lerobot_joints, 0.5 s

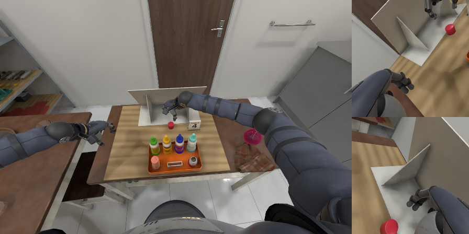R joints 65 23 -83 80 50 -50 30, 613 -18 128, 0 0 -100, 83 57 -1, 58, tips 14 10 124, 24 83 126, 7 84 125, -10 40 66, -21 39 59. L joints 65 75 -91 115 53 -38 33, 480 301 151, 0 0 -100, -92 39 0, 59, tips 15 -10 125, 24 -84 125, 7 -84 126, -10 -40 66, -22 -39 60. Torso joints 747. Base. Camera 127 -7 703, 63 -6 -77, -9 -100 0
{"right_j1.pos": 65.1, "right_j2.pos": 23.1, "right_j3.pos": -83.1, "right_j4.pos": 80.2, "right_j5.pos": 50.5, "right_j6.pos": -50.0, "right_j7.pos": 29.9, "right_grip.pos": 61, "right_thumb_x.pos": 14.5, "right_thumb_y.pos": 10.1, "right_thumb_z.pos": 124.5, "right_index_x.pos": 23.7, "right_index_y.pos": 83.3, "right_index_z.pos": 125.5, "right_middle_x.pos": 6.7, "right_middle_y.pos": 83.8, "right_middle_z.pos": 125.3, "right_ring_x.pos": -9.8, "right_ring_y.pos": 40.0, "right_ring_z.pos": 65.7, "right_little_x.pos": -21.0, "right_little_y.pos": 39.5, "right_little_z.pos": 59.3, "left_j1.pos": 65.4, "left_j2.pos": 75.2, "left_j3.pos": -90.6, "left_j4.pos": 115.3, "left_j5.pos": 53.1, "left_j6.pos": -37.5, "left_j7.pos": 32.5, "left_grip.pos": 61, "left_thumb_x.pos": 14.6, "left_thumb_y.pos": -10.0, "left_thumb_z.pos": 124.5, "left_index_x.pos": 23.8, "left_index_y.pos": -83.9, "left_index_z.pos": 125.3, "left_middle_x.pos": 6.8, "left_middle_y.pos": -84.1, "left_middle_z.pos": 125.6, "left_ring_x.pos": -10.1, "left_ring_y.pos": -40.0, "left_ring_z.pos": 65.9, "left_little_x.pos": -21.7, "left_little_y.pos": -39.3, "left_little_z.pos": 59.7, "t1.pos": 746.7, "forward.pos": 0.0, "left.pos": 0.0, "turn_left.pos": 0.0}

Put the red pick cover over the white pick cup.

{"right_j1.pos": 61.7, "right_j2.pos": 21.4, "right_j3.pos": -84.7, "right_j4.pos": 75.5, "right_j5.pos": 47.6, "right_j6.pos": -44.9, "right_j7.pos": 29.8, "right_grip.pos": 61, "right_thumb_x.pos": 14.6, "right_thumb_y.pos": 9.9, "right_thumb_z.pos": 124.4, "right_index_x.pos": 23.6, "right_index_y.pos": 83.5, "right_index_z.pos": 125.5, "right_middle_x.pos": 6.6, "right_middle_y.pos": 83.8, "right_middle_z.pos": 125.3, "right_ring_x.pos": -9.8, "right_ring_y.pos": 40.0, "right_ring_z.pos": 65.7, "right_little_x.pos": -20.8, "right_little_y.pos": 39.5, "right_little_z.pos": 59.4, "left_j1.pos": 65.4, "left_j2.pos": 75.2, "left_j3.pos": -90.7, "left_j4.pos": 115.3, "left_j5.pos": 53.1, "left_j6.pos": -37.5, "left_j7.pos": 32.5, "left_grip.pos": 62, "left_thumb_x.pos": 14.6, "left_thumb_y.pos": -9.7, "left_thumb_z.pos": 124.5, "left_index_x.pos": 23.8, "left_index_y.pos": -84.1, "left_index_z.pos": 125.3, "left_middle_x.pos": 6.8, "left_middle_y.pos": -84.3, "left_middle_z.pos": 125.7, "left_ring_x.pos": -10.2, "left_ring_y.pos": -39.9, "left_ring_z.pos": 65.6, "left_little_x.pos": -21.5, "left_little_y.pos": -39.4, "left_little_z.pos": 59.8, "t1.pos": 746.7, "forward.pos": -0.2, "left.pos": 0.0, "turn_left.pos": 0.0}
